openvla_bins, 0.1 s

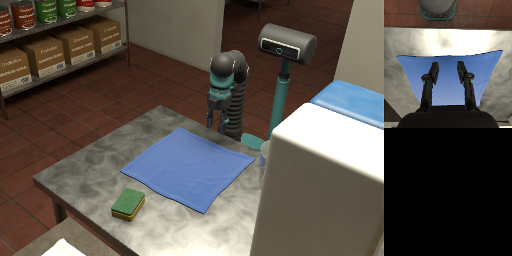R 86 -7 1434, -5 83 56, 82 36 -45, 42. Camera 1769, 4 -83 -56

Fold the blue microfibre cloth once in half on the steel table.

143 135 119 128 127 128 100
